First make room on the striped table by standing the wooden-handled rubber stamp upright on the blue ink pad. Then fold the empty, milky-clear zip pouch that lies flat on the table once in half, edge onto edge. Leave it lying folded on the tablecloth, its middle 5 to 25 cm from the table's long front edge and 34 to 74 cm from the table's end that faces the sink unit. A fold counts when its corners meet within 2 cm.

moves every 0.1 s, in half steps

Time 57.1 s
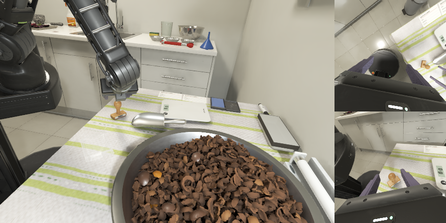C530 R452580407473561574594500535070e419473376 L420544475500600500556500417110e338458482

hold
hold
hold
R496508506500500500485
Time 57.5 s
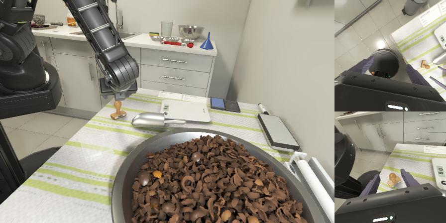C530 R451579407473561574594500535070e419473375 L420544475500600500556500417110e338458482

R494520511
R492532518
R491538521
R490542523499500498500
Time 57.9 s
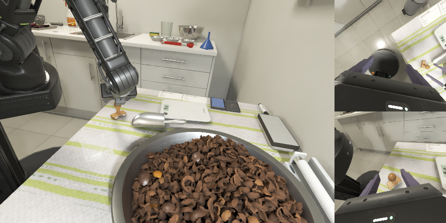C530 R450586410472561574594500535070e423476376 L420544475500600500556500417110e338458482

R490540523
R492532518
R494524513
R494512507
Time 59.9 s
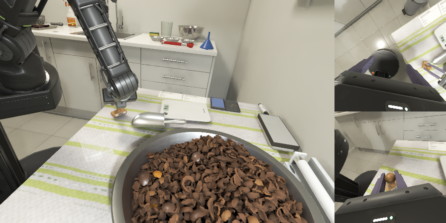C530 R450590415473562574594500535031e425477378 L420544475500600500556500417110e338458482

R515444507
R514450508
R510464505
R505480502
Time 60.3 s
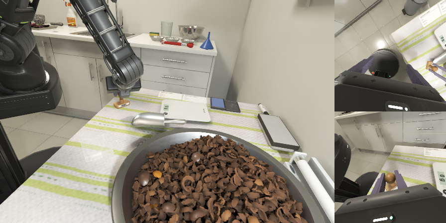C530 R454581416473562574594500535031e420473377 L420544475500600500556500417110e338458482

hold
R496498501
hold
R499496503
R508494505500506500500
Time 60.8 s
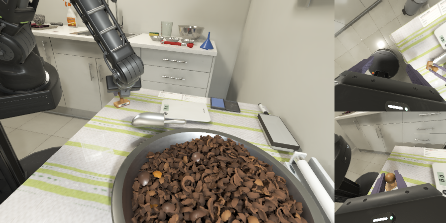C530 R454581416473561574594500535031e420473377 L420544475500600500556500417110e338458482

R523490509500512500500
R541484517500522500500
R556480524500530500500
R564480527500534500500
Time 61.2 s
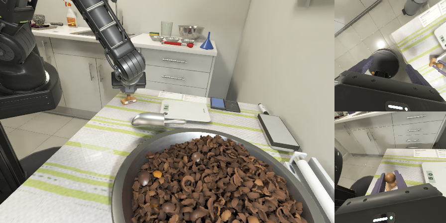C530 R462578420484561577598501520031e418472377 L420544475500600500556500417110e338458482

R569484529499536498500
R571490529499538498500
R572494526502538499500
R571496524502538499500
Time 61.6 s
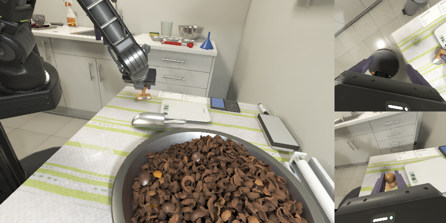C530 R479576426506561579600501492031e418471378 L420544475500600500556500417110e338458482

R571498524499538498500
R569496525499538498500
R569496525499538498500
R571498522500538500500
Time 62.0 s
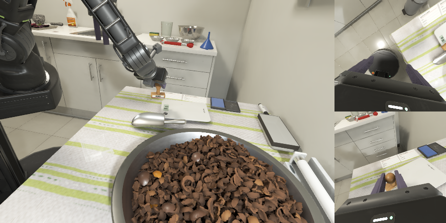C530 R495576431528561574593500464031e418471380 L420544475500600500556500417110e338458482

R571498522500538500500
R571498524499538498500
R571496524499538498500
R569496523499538498500
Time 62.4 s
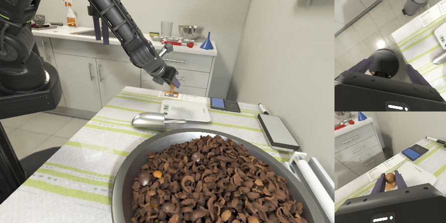C530 R511576437547561563580501440031e421472384 L420544475500600500556500417110e338458482

R568498521499538498500
R570498520499538498500
R569498518498538501500
R565498520498538501500
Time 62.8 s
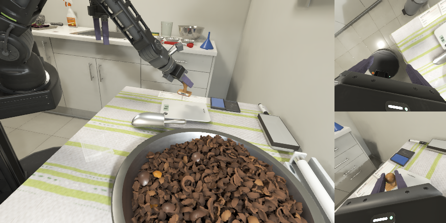C530 R527576441563562547560501420031e426475390 L420544475500600500556500417110e338458482

R565498520500538500500
R567500519499538498500e511520618
R569502518497538499500e504532633
R568500521497538497500e503546630
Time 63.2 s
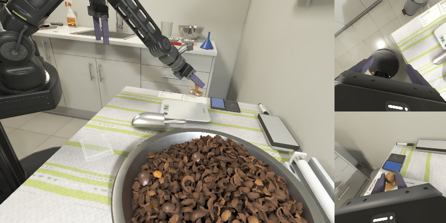C530 R542577445573562528535501406031e429480412 L420544475500600500556500417110e338458482

R567504519499538496500e506560616
R567510519499538498500
R566514522499538498500e519584576
R562516523499536496500e528590551
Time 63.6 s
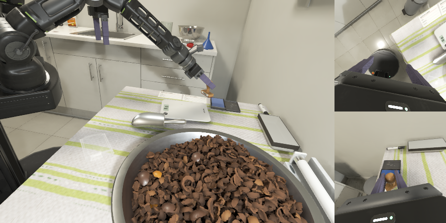C530 R557580450578563506507501400031e432495431 L420544475500600500556500417110e338458482

R556514517499532496500
R541512512499524498500
R526508507499516498500
R511502502499508498500
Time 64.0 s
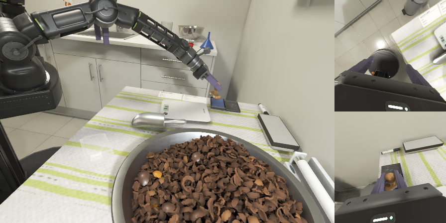C530 R567583453578562491488501401031e438511434 L420544475500600500556500417110e337458482

hold
R498496501
hold
R498498501
R506506500e512516487
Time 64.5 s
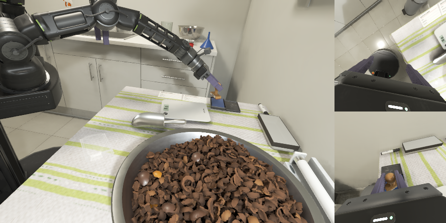C530 R567583453578562490487501401031e439512434 L420544475500600500556500417110e338458482

R517516500e524538480
R523524500e527556481
R522528502e524564480
R513524499
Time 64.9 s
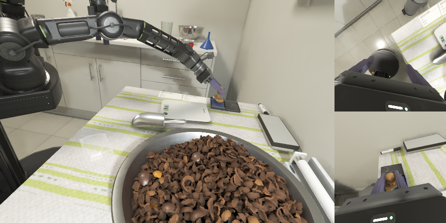C530 R572589453578562490487500401031e444522430 L420544475500600500556500417110e337458482

R502514499
hold
hold
R497498499
